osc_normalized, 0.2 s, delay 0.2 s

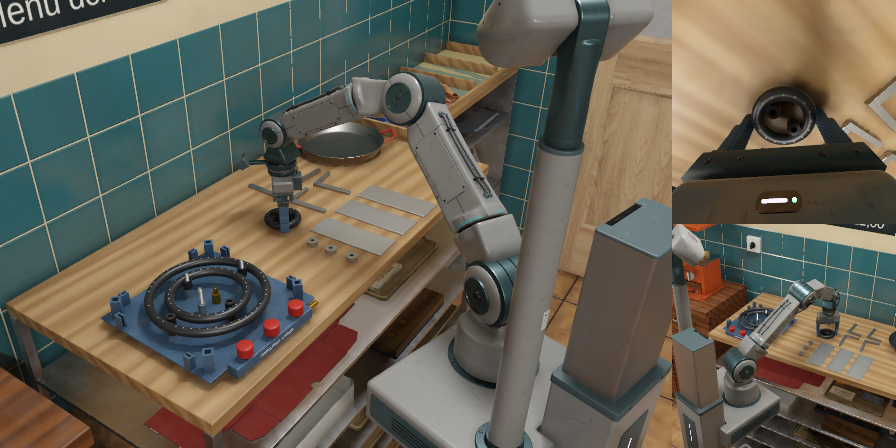R 666 21 18, 0 0 -100, 82 -57 0, 87. Base. Camera -450 825 845, 64 -56 -53, -65 -76 0

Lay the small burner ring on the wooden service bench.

[0.000, 0.000, 0.000, -0.004, -0.002, 0.002, -0.80, 0.000, 0.000, 0.000]
